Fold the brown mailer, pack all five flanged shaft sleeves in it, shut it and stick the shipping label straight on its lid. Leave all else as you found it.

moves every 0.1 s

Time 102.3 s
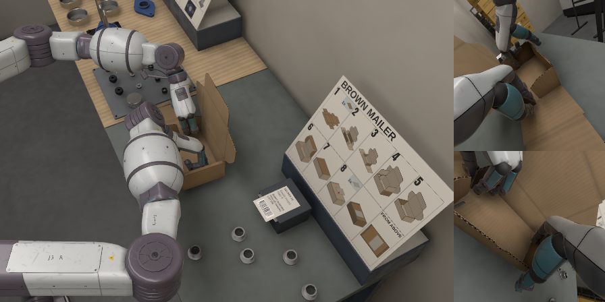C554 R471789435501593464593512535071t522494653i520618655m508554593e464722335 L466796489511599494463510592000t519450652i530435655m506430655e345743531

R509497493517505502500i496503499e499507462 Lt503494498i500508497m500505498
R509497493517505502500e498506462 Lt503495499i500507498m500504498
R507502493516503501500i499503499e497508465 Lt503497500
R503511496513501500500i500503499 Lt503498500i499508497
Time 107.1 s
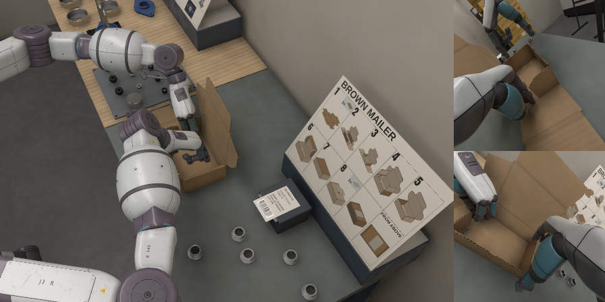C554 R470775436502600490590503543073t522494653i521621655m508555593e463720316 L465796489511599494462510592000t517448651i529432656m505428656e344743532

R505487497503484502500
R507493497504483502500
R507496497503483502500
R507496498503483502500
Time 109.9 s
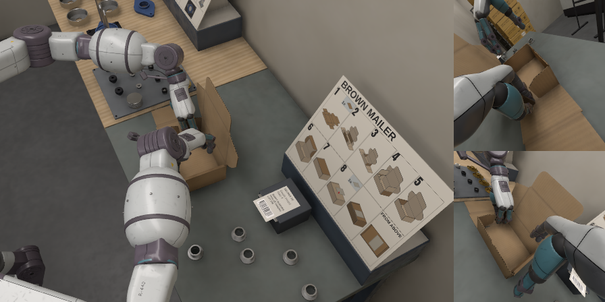C554 R474769433500600500561500580119t522486652i530630653m506630655e459717296 L465796489511599494462510592000t517448651i529432656m505428656e344743532

R505504503499492500500t500506501i500496501m500500499 L499513501
R508507503499485500500t500510501i500493501m500496499 L499504500t507475489i499525489m501514493e499496501
R509507503499482500500t500510501i500493501m500496500 L499502499t505493497i500507497m501500498
R506505501499482500500t500507500i500494500m500494500 Lt503527504i500472502m500473501
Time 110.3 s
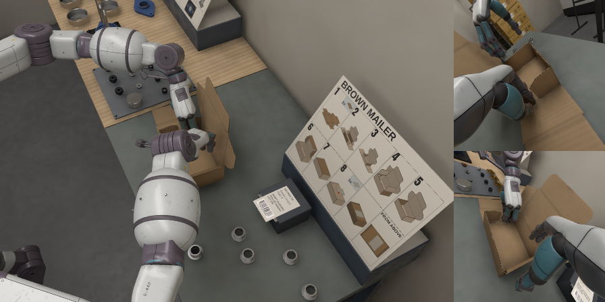C554 R477771434500600499542501591107t522496653i530622655m506626654e459716296 L465796489510599495462509592000t518449651i530433656m506427655e344742532

R505505500499483500500t499507500i500495500m500494500 L498502499t502541504i502452500m500458500
R506505500499483501500t499507500i500496500m500495500 Lt501554502i501453500m500463500
R507507501499482501500t500507500i500495500m500494500 Lt503551497i499473497
R507508502499482500500t500507500i500495500m500494500 L500506502t504542493i498489498m500490498
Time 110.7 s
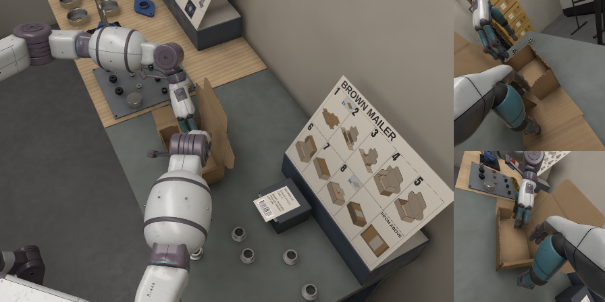C554 R479773433501600497516503599092t521505653i530616655m506619654e459717297 L465795488510599495462508592096t520502654i530385655m506386655e344741532

R506507502499483500500t500507500i500495500m500495500 L500496502t504528493
R506505501499483501500t500506500i500495500m500495500e502502508 L499482501t505512495
R506504500499482501500t500505500i500495500m500495500e503502512 L499467500t500492502m500499500
R505505500499482500500t500504500i500495500m500495500e502505511 L499460501500499500500t498484504
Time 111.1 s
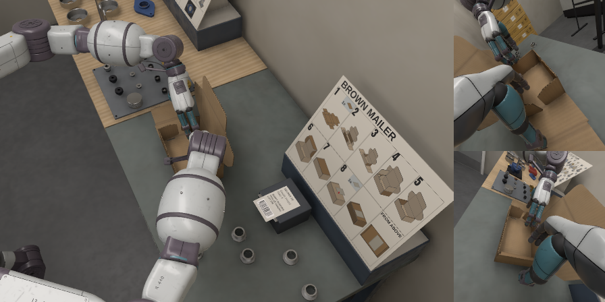C554 R481775434501600496489504599079t521512653i530610655m506612654e460719301 L465785489510599495462509592113t524515650i529382655m506381654e344739533

R506506500499483500500t500504500i500495500m500495500e502506513 L494461506499495501500t497484505
R506508501499483500500t500504500i500495500m500495500e502507514 L488466512498490502500t498491502
R505518502499484500500t500504500i500495500m500495500e502510516 L483476516498487503500t499496501
R504527502498487500500t500503500i500495500m500495500 L481483519498486503500
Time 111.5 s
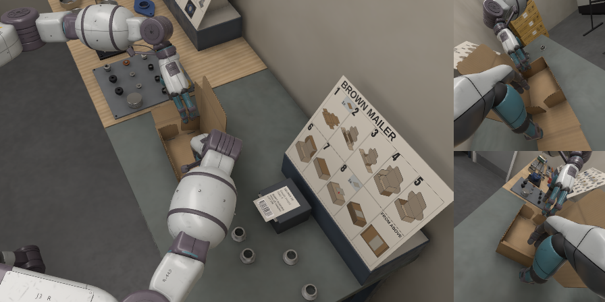C554 R484780434502600495464505593068t521516653i530603655m506606654e461722306 L459772494508600495448509585101t521503653i529382655m506381655e337731538

R503534501499492500500t500503500i500495500m500495500 L481486519498485503500
R502537500t500503500i500495500m500495500 L483488517498486503500
R500531499t500503500i500495500m500495500 L489492510498491502500
R500520499t500503500i500495500m500495500e499506501
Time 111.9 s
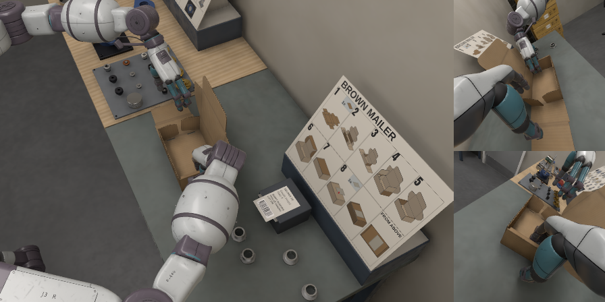C554 R484794434502600495460505592059t521519653i530597655m506600654e460730309 L453767500506600493434509575101t521503653i529382655m506382655e327728542

R500510500t500503500i500495500m500495500
Rt500503500i500495500m500495500
Rt500503500i500495500m500495500
Rt500503500i500495500m500495500
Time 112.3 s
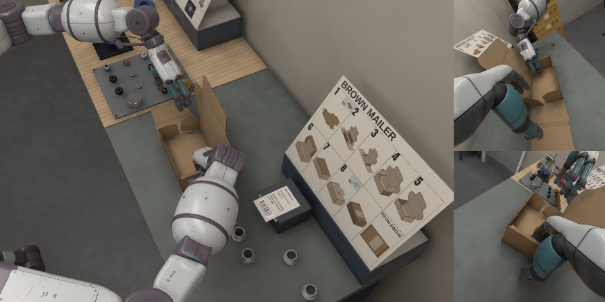C554 R484796434502600495460505592049t521523653i530591655m506594654e460730310 L453767500506600493434509575101t521503653i529382655m506382655e327728542

Rt500503500i500495500m500495500
Rt500503500i500495500m500495500
R500500499t500503500i500495500m500495500 L499500500
R498499498t500504500i500495500m500495500 L498499499
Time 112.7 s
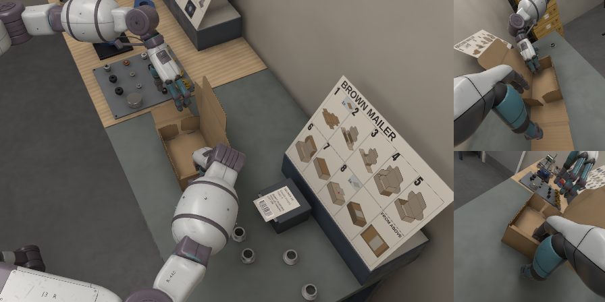C554 R484795433502600495460505592040t521526653i530585655m506588654e460730309 L453767500506600493434509575101t521503653i529382655m506382655e326728542

R498498498i500495500m500495500
Rt500504500i500495500m500495500
R500500500t500504500i500494500m500495500 L500500500
Rt500504500i500494500m500495500 L500500500
